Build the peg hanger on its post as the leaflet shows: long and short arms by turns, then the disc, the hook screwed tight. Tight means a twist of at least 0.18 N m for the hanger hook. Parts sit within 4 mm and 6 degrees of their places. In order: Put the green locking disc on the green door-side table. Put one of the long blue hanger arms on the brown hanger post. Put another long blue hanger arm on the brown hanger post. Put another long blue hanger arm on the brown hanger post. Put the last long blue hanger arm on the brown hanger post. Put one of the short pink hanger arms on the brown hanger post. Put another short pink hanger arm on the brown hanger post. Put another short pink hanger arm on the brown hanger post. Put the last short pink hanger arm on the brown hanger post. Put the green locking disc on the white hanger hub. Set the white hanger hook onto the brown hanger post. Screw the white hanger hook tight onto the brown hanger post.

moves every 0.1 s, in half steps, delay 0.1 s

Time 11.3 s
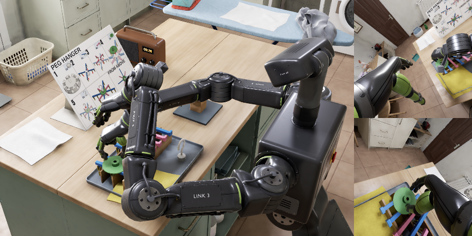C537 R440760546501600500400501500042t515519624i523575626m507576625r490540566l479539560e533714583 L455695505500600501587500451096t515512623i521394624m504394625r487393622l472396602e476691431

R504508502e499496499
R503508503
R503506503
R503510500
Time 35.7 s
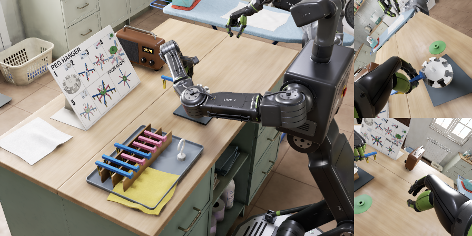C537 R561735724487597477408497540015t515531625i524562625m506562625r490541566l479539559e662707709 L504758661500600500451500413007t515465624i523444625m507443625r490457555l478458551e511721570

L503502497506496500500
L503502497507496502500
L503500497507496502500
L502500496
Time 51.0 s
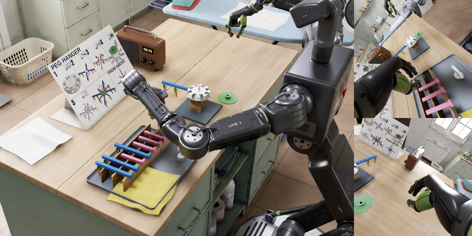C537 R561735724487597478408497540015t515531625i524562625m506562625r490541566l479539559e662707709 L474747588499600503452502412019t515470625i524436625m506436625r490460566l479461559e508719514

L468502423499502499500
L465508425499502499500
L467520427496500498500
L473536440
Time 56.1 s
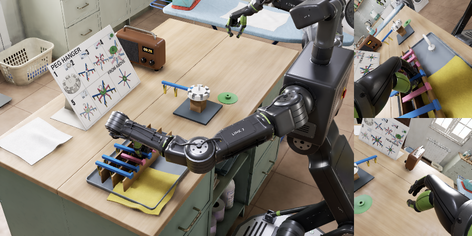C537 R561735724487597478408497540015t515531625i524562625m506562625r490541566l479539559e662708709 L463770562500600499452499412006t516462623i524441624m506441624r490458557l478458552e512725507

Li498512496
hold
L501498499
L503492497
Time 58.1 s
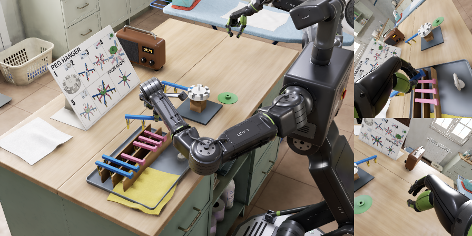C537 R561734724487597478408497540015t515531625i524562625m506562625r490541566l479539559e662709709 L477747585493600504492504400006t515462623i523441625m505441624r490457556l478458551e515719498

L541494552504468504500
L541496555503468506500
L538498558503468506500
L537502556503468506500
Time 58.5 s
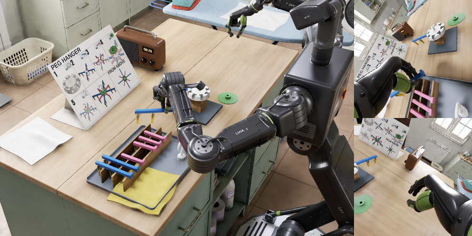C537 R561734724487597478408497540015t515531625i524562625m506562625r490541566l479539559e662709709 L486747598487599504519507402006t515462623i523441625m505441624r490457556l478458551e513719502

L535502555501468507500
L538500555501466507500
L539498556501466507500
L541500555501468507500
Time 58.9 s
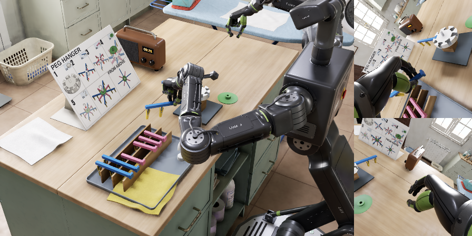C537 R561735724487597478408497540015t515531625i524562625m506562625r490541566l479539559e662709709 L492747609482598502539509408006t515462623i523441625m505441624r490457556l478458551e508721515

L539500556501468507500
L537500556500468508500t502478491i498513495
L534498556498466507500e497494610
L535496555498466507500
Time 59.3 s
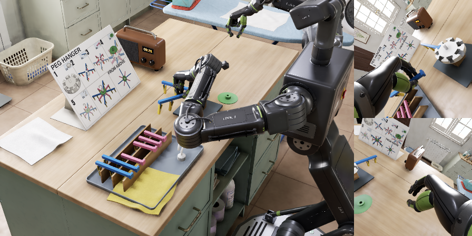C537 R561735724487597478408497540015t515531625i524562625m506562625r490541566l479539559e662709709 L502748624476597496562512422006t515462623i523441625m505441624r490457556l478458551e504722536

L534500550498470507500
L531514545500474506500
L523524533498480504500
L514532517500488503500
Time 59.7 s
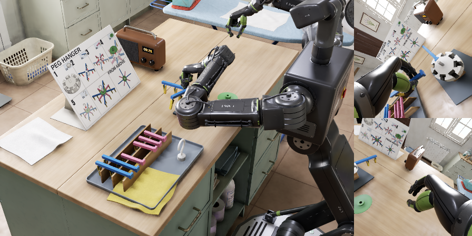C537 R561735724487597477408497540015t515531625i524562625m506562625r490541566l479539559e662708709 L508749635473596490577515438006t515462623i522441625m505441624r490457556l478458551e506722557

L504530504
L501522499500500500500
L503510497
hold
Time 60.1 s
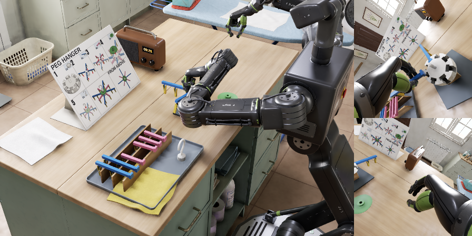C537 R561735724487597478408497540015t515531625i524562625m506562625r490541566l479539559e662708709 L510755638473595488581515443006t515462623i522441625m505441624r490457556l478458551e508725562

hold
hold
L500498497
hold
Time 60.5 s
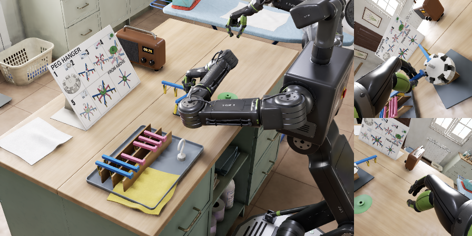C537 R561735724487597477408497540015t515531625i524562625m506562625r490541566l479539559e662708709 L510756638473595488580515443006t515462623i522441625m505441624r490457556l478458551e508726562

hold
L499498496
hold
Lt501478491
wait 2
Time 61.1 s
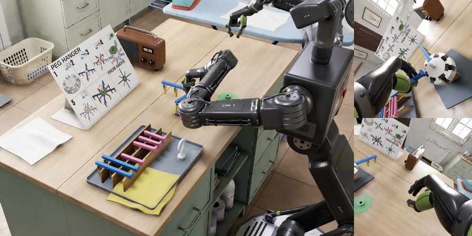C537 R561735724487597477408497540015t515531625i524562625m506562625r490541566l479539559e662708709 L510756638473595488580515443006t515462623i522441625m505441624r490457556l478458551e508726562

L503500497501500504500
L508500500503504511500
L510500502502504514500e501494507
L506502500
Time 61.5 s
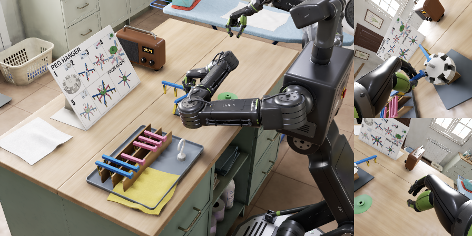C537 R561735724487597478408497540015t515531625i524562625m506562625r490541566l479539559e662708709 L511756638469594489579519442006t514462623i522441625m505441624r490457556l478458551e509726562

L501504499
L500506497
hold
L502502496
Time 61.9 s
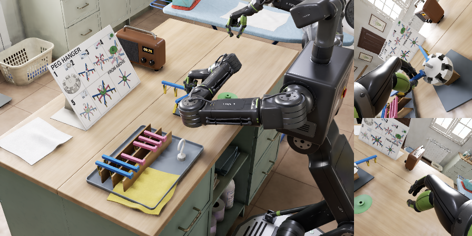C537 R561735724487597477408497540015t515531625i524562625m506562625r490541566l479539559e662708709 L511757639466593489578522441006t514462623i522441625m505441624r490457556l478458551e509726563

L503502497
L503502500
L504500502
L506500500
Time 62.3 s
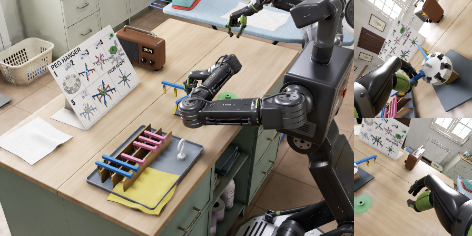C537 R561735724487597478408497540015t515531625i524562625m506562625r490541566l479539559e662708709 L511758639466593489578522442006t514462623i522441625m505441624r490457556l478458551e509726563

L506500497501500499500
L503502497502500493500
L501498499500500500500
hold
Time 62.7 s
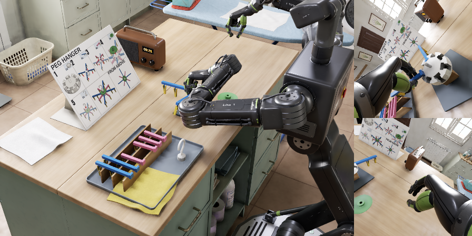C537 R561735724487597478408497540015t515531625i524562625m506562625r490541566l479539559e662708709 L511758639468594490579521442006t514462623i522441625m505441624r490457556l478458551e509727562

hold
hold
hold
hold
hold
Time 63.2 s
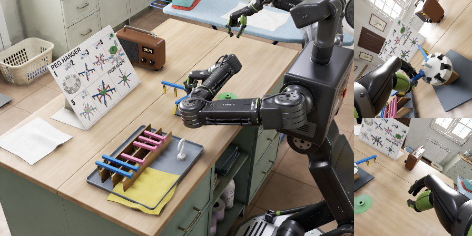C537 R561735724487597478408497540015t515531625i524562625m506562625r490541566l479539559e662708709 L511758639466593490578522442006t514462623i522441625m505441624r490457556l478458551e509726563

L503500497500496500500
L503502497500494500500
L500504497499494496500
L499506496500496492500
L497506497503498486500t503479491i499513495m500512494
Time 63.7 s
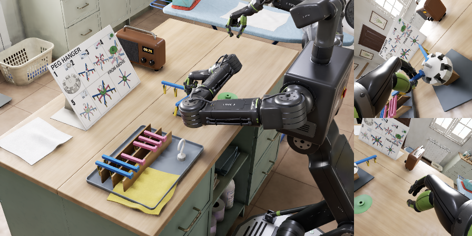C537 R561735724487597478408497540015t515531625i524562625m506562625r490541566l479539559e662708709 L511758639466593488580522444006t514462623i522441625m505441625r490457556l478458551e509727564

L496506496508500482500
L496508496511500476500
L496510496512498475500
L496508496512498481500
